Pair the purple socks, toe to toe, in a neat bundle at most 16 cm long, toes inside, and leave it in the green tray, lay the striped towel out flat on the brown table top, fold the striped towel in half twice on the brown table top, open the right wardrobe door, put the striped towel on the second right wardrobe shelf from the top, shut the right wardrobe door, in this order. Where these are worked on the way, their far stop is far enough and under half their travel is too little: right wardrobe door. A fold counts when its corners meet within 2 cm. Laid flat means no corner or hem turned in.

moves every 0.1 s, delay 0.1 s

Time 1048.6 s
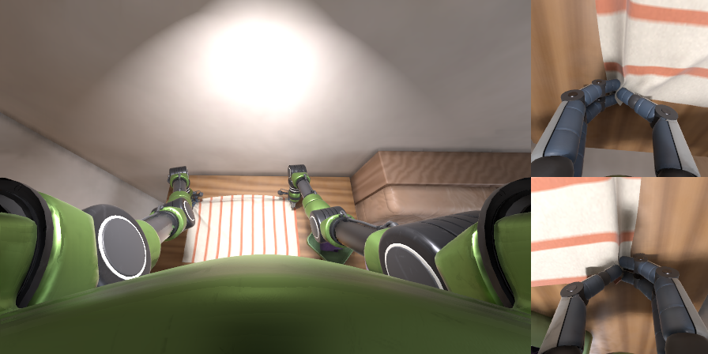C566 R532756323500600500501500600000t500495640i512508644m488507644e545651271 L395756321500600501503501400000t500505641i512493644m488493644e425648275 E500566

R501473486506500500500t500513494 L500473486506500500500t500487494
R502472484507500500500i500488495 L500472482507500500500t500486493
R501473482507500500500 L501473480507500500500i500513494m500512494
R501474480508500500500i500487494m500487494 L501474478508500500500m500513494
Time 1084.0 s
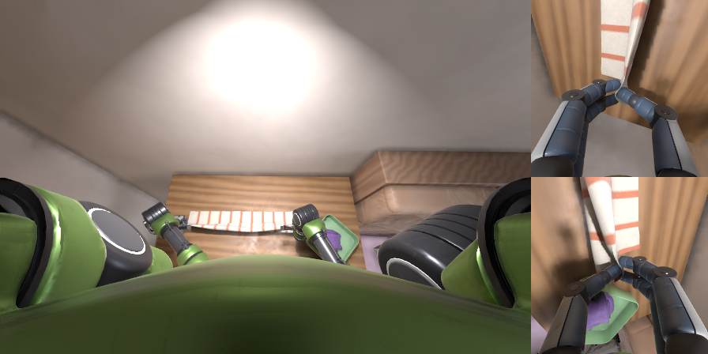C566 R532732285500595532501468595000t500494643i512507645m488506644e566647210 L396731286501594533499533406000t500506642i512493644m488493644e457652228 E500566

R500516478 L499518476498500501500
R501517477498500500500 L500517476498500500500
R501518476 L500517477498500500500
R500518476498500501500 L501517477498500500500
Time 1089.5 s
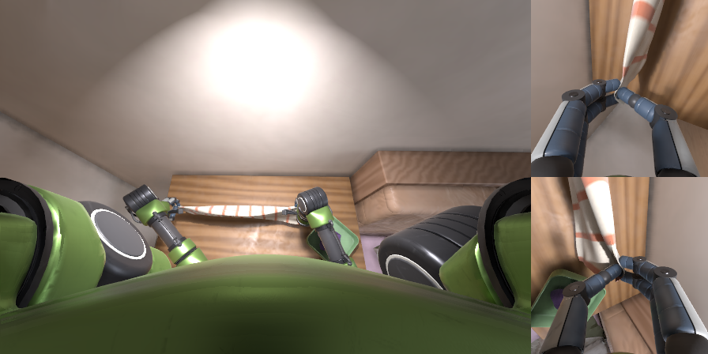C566 R532702302499589546500454589000t500494643i512507645m488506644e563648211 L396702303500589545500545411000t500506642i512493644m488493644e454653229 E500566

R502487534503500500500 L500487534
R501490529503500500500 L500489529503501500500
R500493524 L500492524
R499495517 L500495516502500500500
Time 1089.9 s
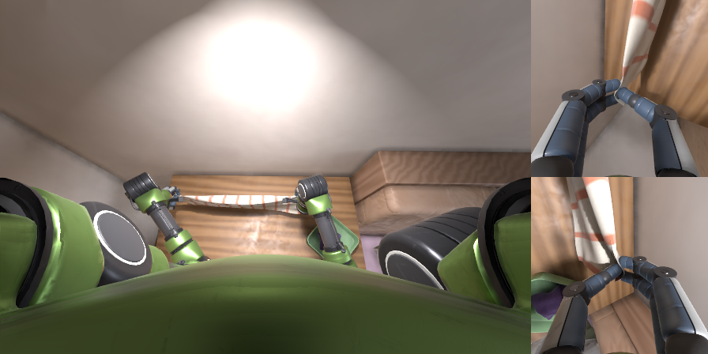C566 R532698312499588548500452588000t500494643i512507645m488506644e558651219 L396698313500588548500548412000t500506642i512493644m488493644e448654234 E500566

R500497510 L501497509
R500498504501500500500
hold
hold
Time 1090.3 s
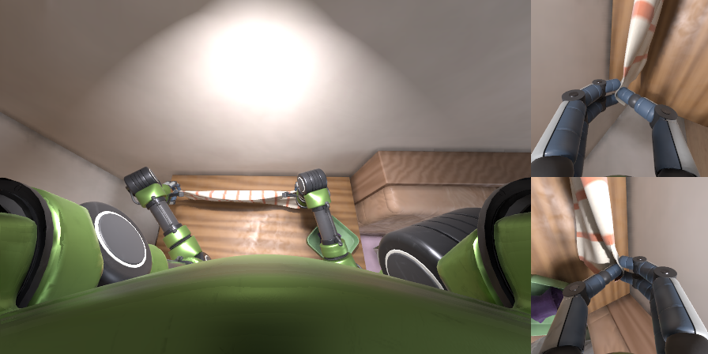C566 R532697317500587549500451587000t500494643i512507645m488506644e557652223 L396697318500587549500549413000t500506642i512493644m488493644e446654236 E500566

hold
hold
hold
hold
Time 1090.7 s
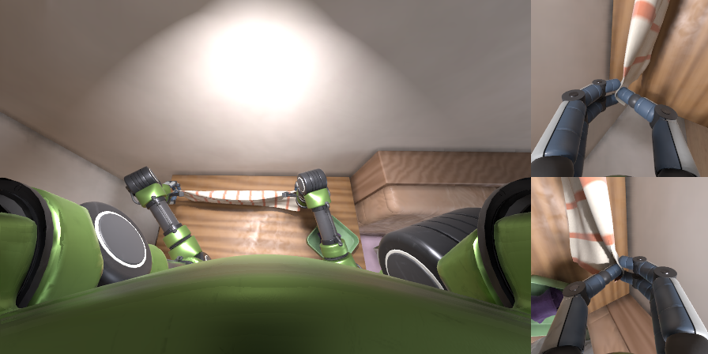C566 R532697317499587550500450587000t500494643i512507645m488506644e557652223 L396697318500587550500550413000t500506642i512493644m488493644e446654236 E500566

hold
L500499499
hold
hold
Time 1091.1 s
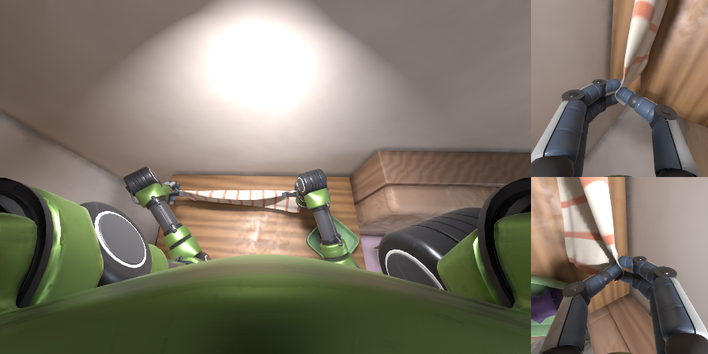C566 R532697317500587550500450587000t500494643i512507645m488506644e557652223 L396697318500587550500550413000t500506642i512493644m488493644e446654236 E500566

hold
hold
hold
hold
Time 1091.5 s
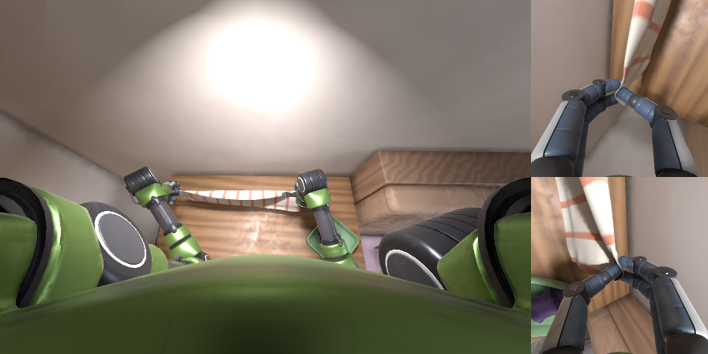C566 R532697317500587550500450587000t500494643i512507645m488506644e557652223 L396697318500587550500550413000t500506642i512493644m488493644e446654236 E500566

hold
hold
hold
hold
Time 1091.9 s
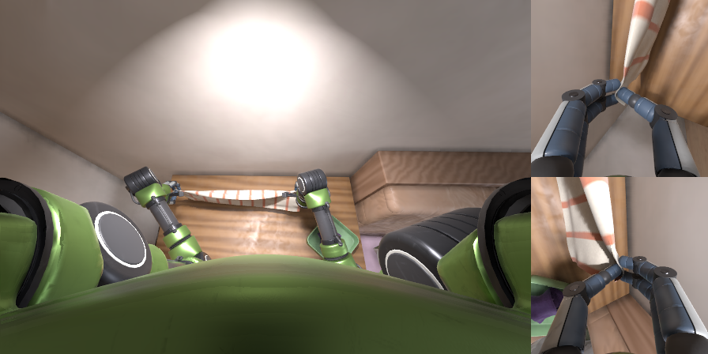C566 R532697317499587550500450587000t500494643i512507645m488506644e557652223 L396697318500587550500550413000t500506642i512493644m488493644e446654236 E500566

hold
hold
hold
hold
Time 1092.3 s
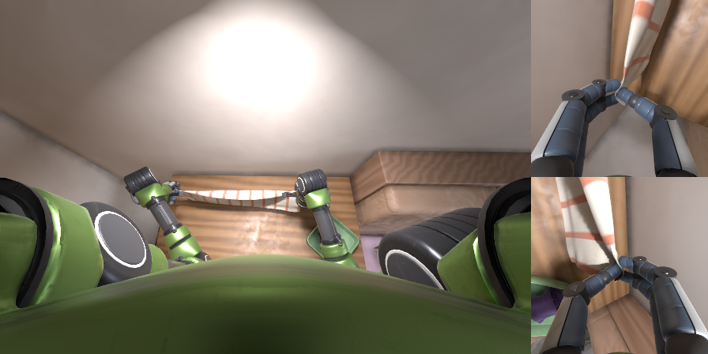C566 R532697317500587550500450587000t500494643i512507645m488506644e557652223 L396697318500587550500550413000t500506642i512493644m488493644e446654236 E500566

hold
hold
hold
hold
hold
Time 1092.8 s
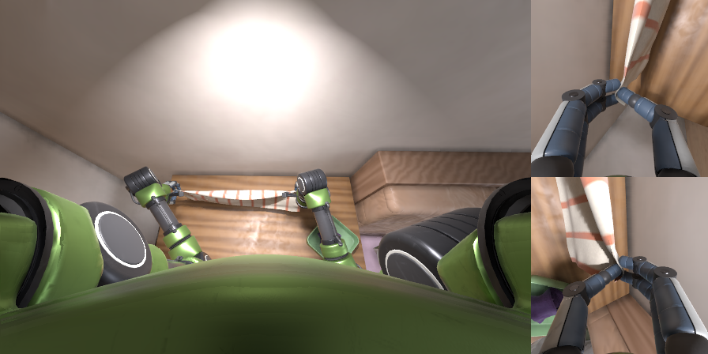C566 R532697317500587550500450587000t500494643i512507645m488506644e557652223 L396697318500587550500550413000t500506642i512493644m488493644e446654236 E500566

hold
hold
hold
hold
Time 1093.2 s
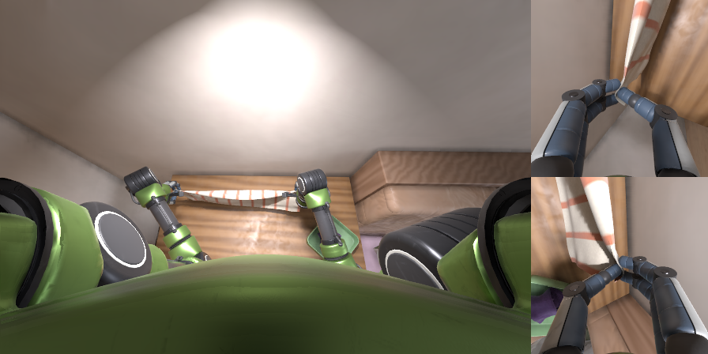C566 R532697317500587550500450587000t500494643i512507645m488506644e557652223 L396697318500587550500550413000t500506642i512493644m488493644e446654236 E500566

R501500501501500500500 L500502501501500500500
R501500504502500500500 L501506502502500500500
R501500506504501500500 L501511505503500500500
R500501507506501500500 L501515506504500500500
R500503506508501500500 L500519506505500500500
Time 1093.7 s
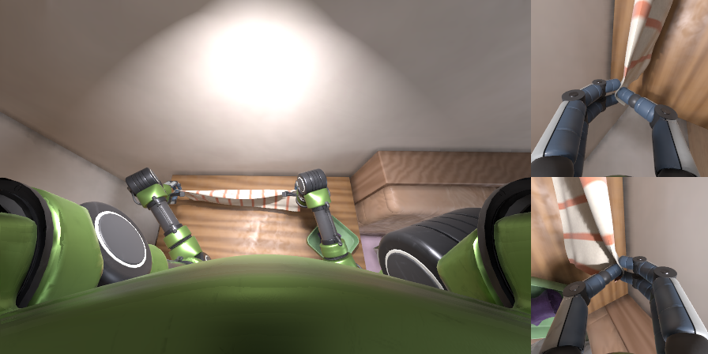C566 R532697319500585552500448585000t500494643i512507645m488506644e557652223 L396699319500586551500551414000t500506642i512493644m488493644e446654236 E500566

R501505504509500500500 L500521506506501500500
R501508502510500500500 L500522504507501500500
R501509501510500500500 L500523503507500500500
R500512499510500500500 L500524500506500500500
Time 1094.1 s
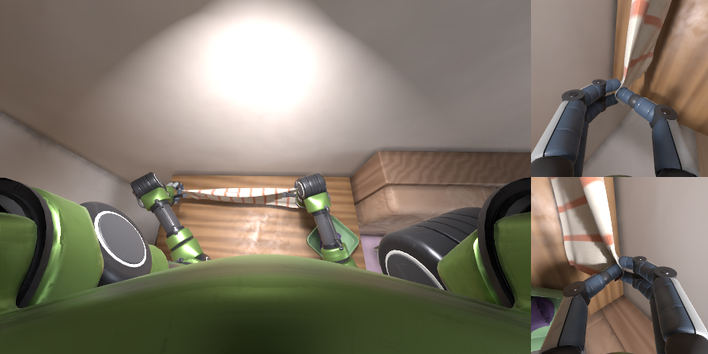C566 R532699321500580560501440580000t500494643i512507645m488506644e558651220 L396706321500583557499557417000t500506642i512493644m488493644e447654235 E500566

R499513496510500500500 L500525499
R498515492510500500500 L500525496503500500500
R498517488509500500500 L501525493503500500500
R498516485 L501522491
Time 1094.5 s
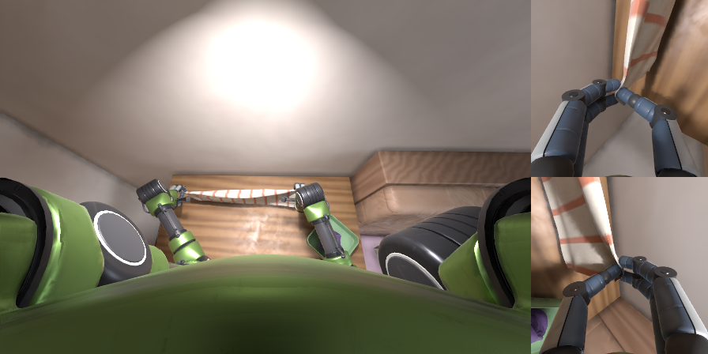C566 R532703320500574568501432574000t500494643i512507645m488506644e561649215 L396713321500580560499560420000t500506642i512493644m488493644e448654234 E500566

R499515481 L501520489501500500500
R500513478 L500519485499500500500
R501512475 L500518482
R501511473 L500517478498500500500
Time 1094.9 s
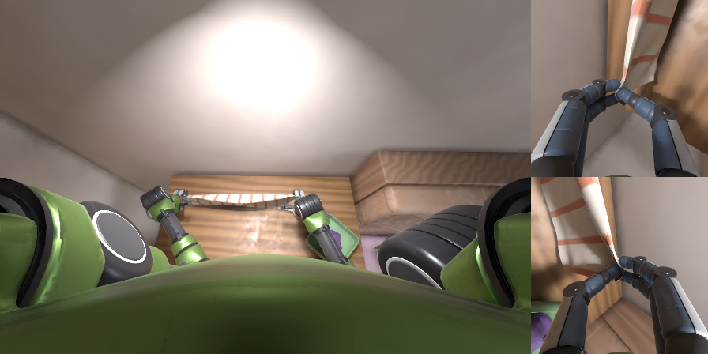C566 R531708314500571570500430571000t500494643i512507645m488506644e565647210 L396720318501579561499561421000t500506642i512493644m488493644e450654232 E500566

R501510472 L501515476498500500500
R500509473 L501513476
R500509474 L501512476498500501500
R500509475 L501512478497500501500
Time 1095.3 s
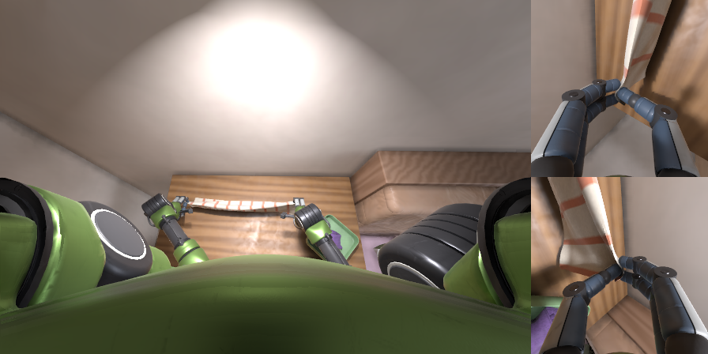C566 R531711306500571571500429571000t500494643i512507645m488506644e571644205 L396725311501580560499560420000t500506642i512493644m488493644e453653231 E500566

R500509475 L501513479496500500500
R499509474 L500514479496500500500
R498509474 L499514479496499500500
R498509475 L499512479
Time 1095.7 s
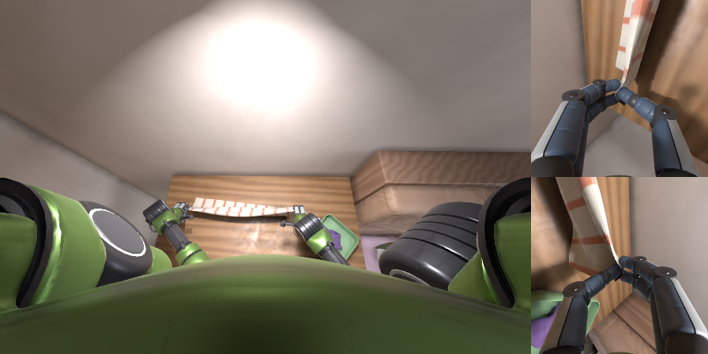C566 R531714298500571571500429571000t500494643i512507645m488506644e578641204 L396729304501582557499557418000t500506642i512493644m488493644e455652229 E500566

R499508478 L499511481497500500500
R499507482 L499509484497500500500
R500505486 L499507487
L500505492
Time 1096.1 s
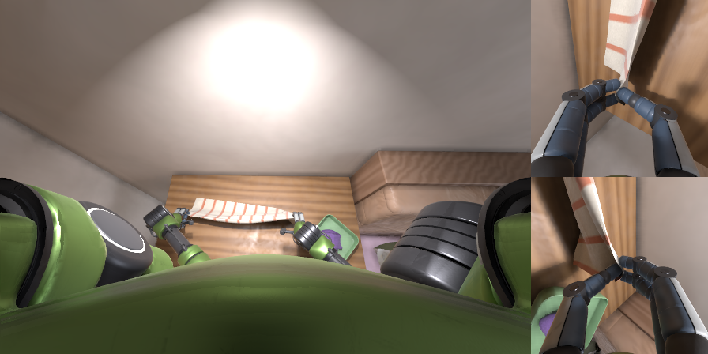C566 R530716292500571571500429571000t500494643i512507645m488506644e587638206 L396733298501584554499554416000t500506642i512493644m488493644e457652229 E500566

hold
R499501498
L499500499
hold
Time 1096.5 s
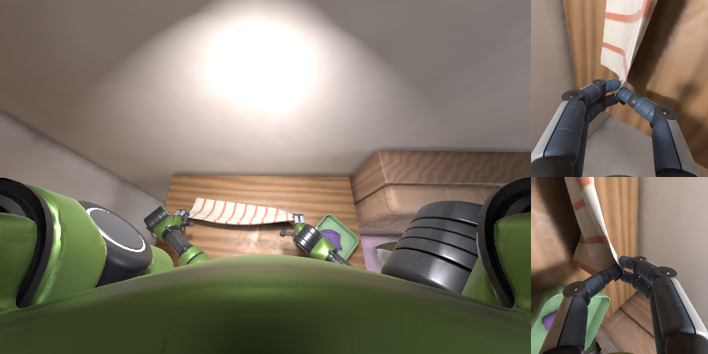C566 R531717290500571570500430571000t500494643i512507645m488506644e589638207 L396734297501585553500553415000t500506642i512493644m488493644e458652229 E500566

hold
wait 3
R500499497 L500501497499500500500
R499499494499500500500 L500502494
R500500488498500500500 L500504490498500500500
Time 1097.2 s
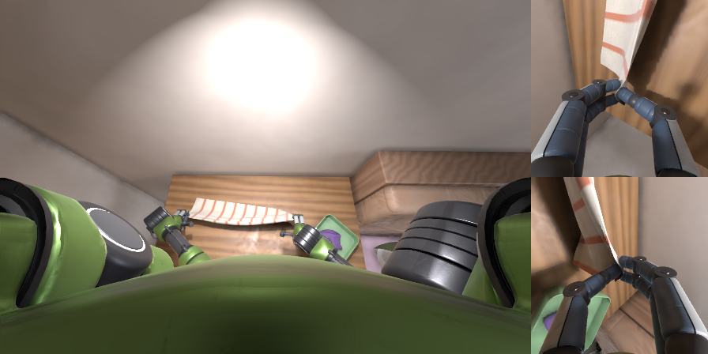C566 R530717290500571570500430571000t500494643i512507645m488506644e590638207 L396734297500585553500553415000t500506642i512493644m488493644e458652229 E500566

R500500483496500500500 L500505488497500500500
R500501479495500500500 L500506485496500500500
R499501477495500500500 L500507483496500500500
R498501476495500500500 L500508481495500501500
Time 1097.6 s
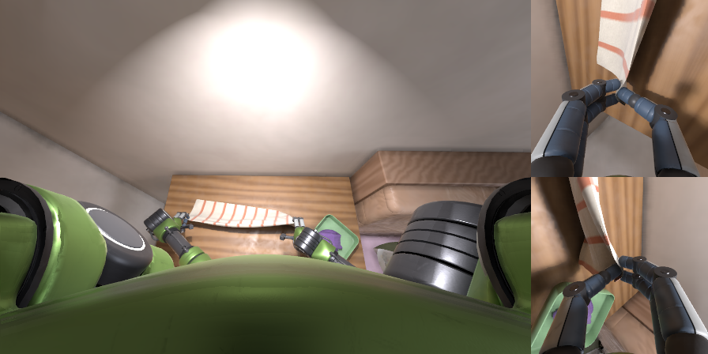C566 R530717286500573568500432573000t500494643i512507645m488506644e594636210 L396735293500586551499551414000t500506642i512493644m488493644e459652229 E500566

R498501476494500500500 L500508481495500501500
R498500476494500500500 L501508481495500500500
R499500476493500500500 L500508482495500500500
R499501477493500500500 L500508481496500500500
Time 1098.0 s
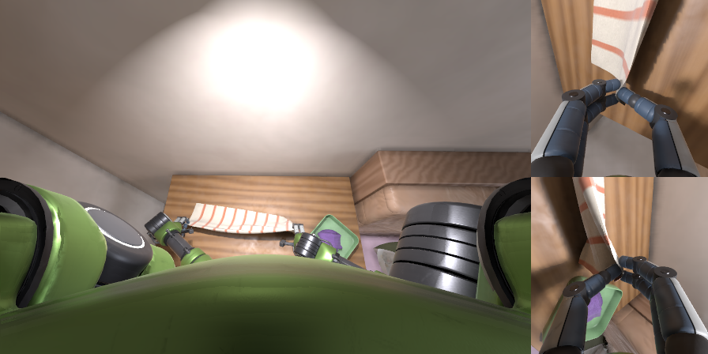C566 R530718278500577564501436577000t500494643i512507645m488506644e600635216 L396738288500588547499547412000t500506642i512493644m488493644e461651229 E500566

R500504478493500500500 L499507481496500500500
R500507478493500500500 L499507480496500500500
R500510479493500500500 L499507480496500500500
R500512481493500500500 L500507481496500500500
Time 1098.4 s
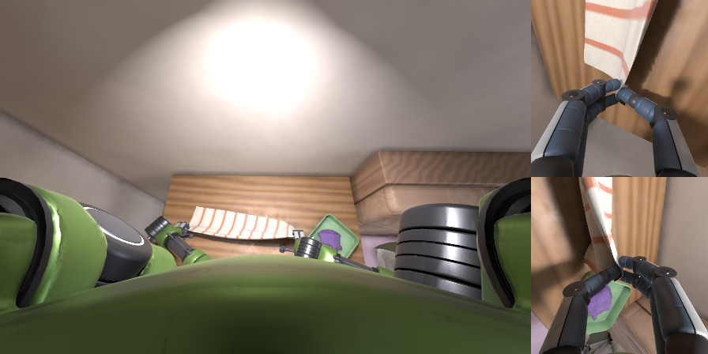C566 R530719271500581558501442581000t500494643i512507645m488506644e605634222 L396740282500590543499543410000t500506642i512493644m488493644e462651230 E500566

R500512482493500500500 L500507484496500500500
R501511485494500500500 L500506487
R501509488 L500505490497499500500
R501506492
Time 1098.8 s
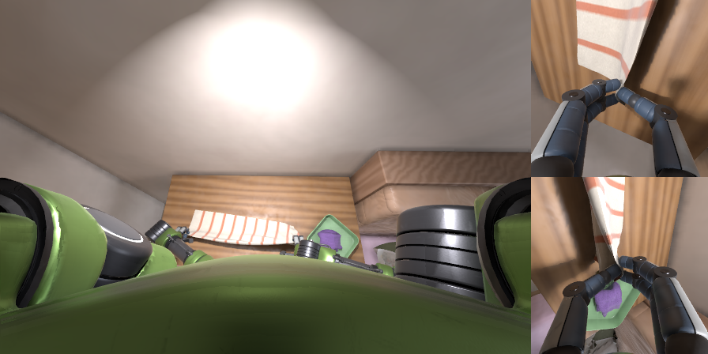C566 R530723265500585552501448585000t500494643i512507645m488506644e606634226 L396742276500592539499539408000t500506642i512493644m488493644e464651230 E500566

hold
R500501498499500500500
R500500499
hold
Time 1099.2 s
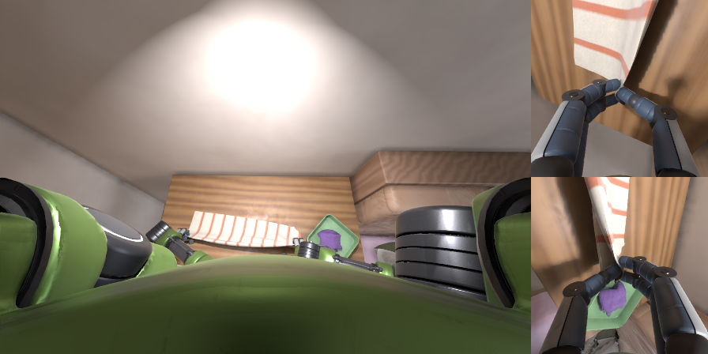C566 R530724263500586551501449586000t500494643i512507645m488506644e607634228 L396743275500593537500537407000t500506642i512493644m488493644e464651231 E500566

hold
hold
hold
R498500499 L498500499
R496500498 L496500498
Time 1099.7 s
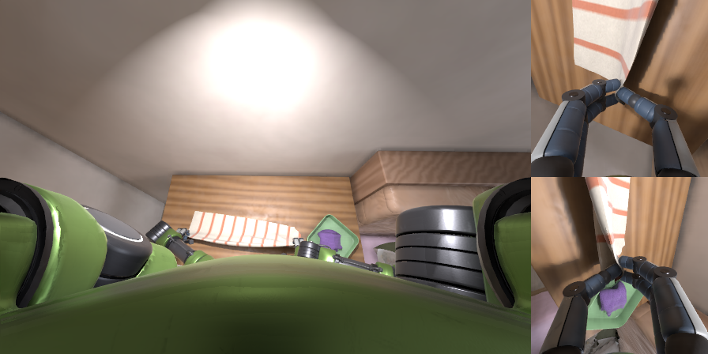C566 R530724263500587550501450587000t500494643i512507645m488506644e606634228 L396743275500593537500537407000t500506642i512493644m488493644e464651231 E500566

R492500498 L493501498
R489500497 L490501497500501500500
R486500496 L487501497499501501500
R485500495 L485501496
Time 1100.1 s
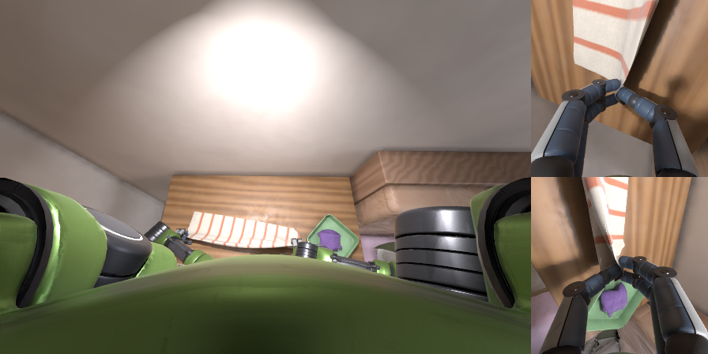C566 R528724263500586550501450586000t500494643i512507645m488506644e606635231 L394743274500593537499537407000t500506642i512493644m488493644e463651232 E500566

R484500495 L484501496
R484499494 L484501495499500500500
R483499494 L484500495498500500500
R483499494 L484500495
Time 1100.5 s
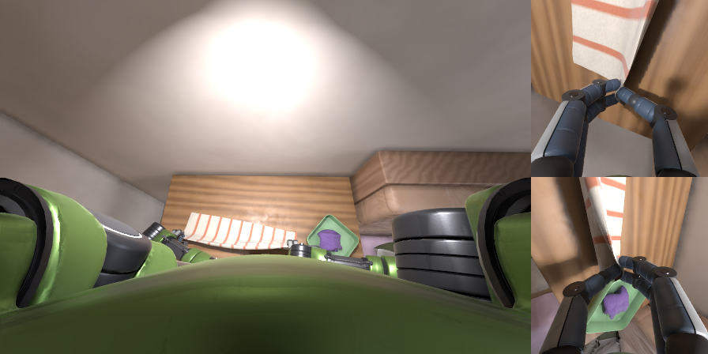C566 R523724261500586550501450586000t500494643i512507645m488506644e604638237 L389743273500593537499537407000t500506642i512493644m488493644e461652234 E500566

R483499494 L485500495498500500500
R484500494 L485500496498500500500
R484500495 L485500496
R486500496 L486500497498500500500
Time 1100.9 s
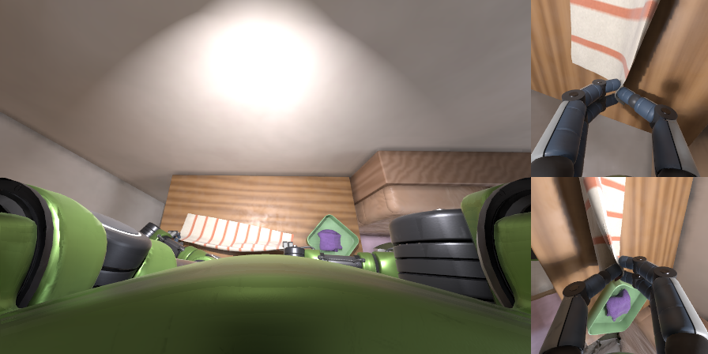C566 R518724259500586550501450586000t500494643i512507645m488506644e600640241 L384743271500594535499535406000t500506642i512493644m488493644e458653237 E500566

R488500497 L489501497
R491499497 L492500498
L495500499
hold
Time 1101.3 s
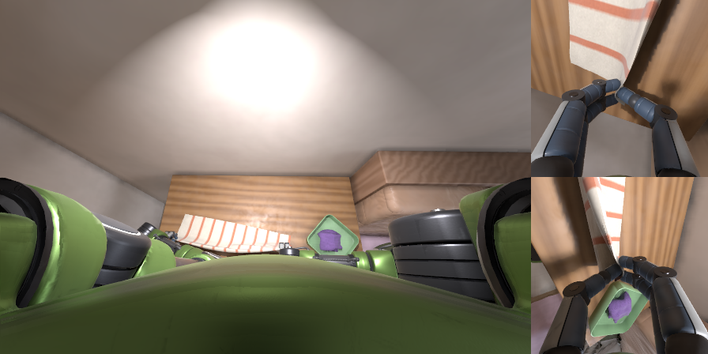C566 R514724258500586550501450586000t500494643i512507645m488506644e597642243 L381744271500594533499533406000t500506642i512493644m488493644e455653238 E500566

R499500499
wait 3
R500501497499500500500 L500501498
R500503494498500500500 L500502496499501500500
R500507491497501500500 L500504494
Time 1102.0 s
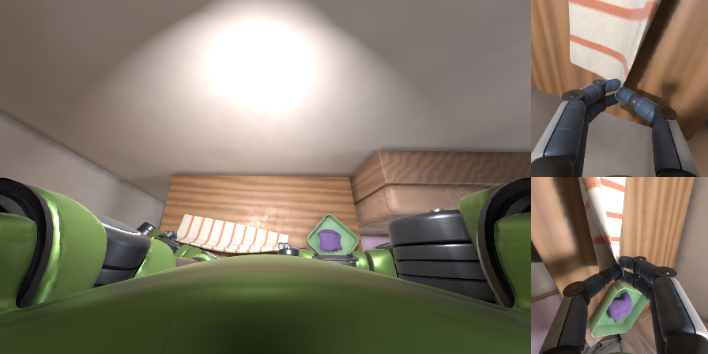C566 R514724258500587550501450587000t500494643i512507645m488506644e597643243 L381744271500594533499533406000t500506642i512493644m488493644e455653238 E500566

R500510488496501500500 L500505494499501499500
R500513485494502500500 L500506493498501499500
R500516484493502500500 L500506492498502499500
R500517483493502499500 L499506491
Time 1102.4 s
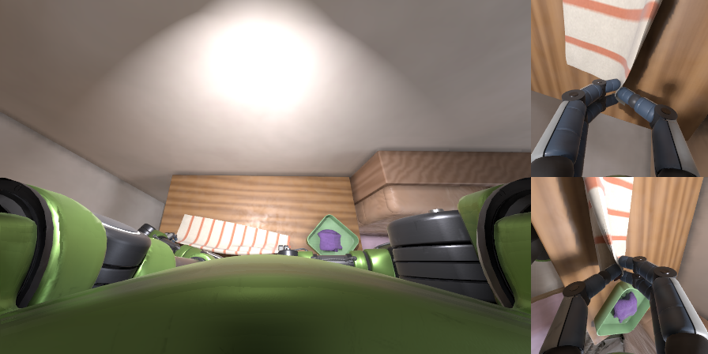C566 R514727255501588547501453588000t500494643i512507645m488506644e596643245 L381745269501595532498532405000t500506642i512493644m488493644e454654239 E500566

R500519484493502499500 L499507490498502499500
R499519484493502499500 L499507490498502499500
R499519484493502500500 L499507490498502500500
R499519485494502500500 L499506491498502500500
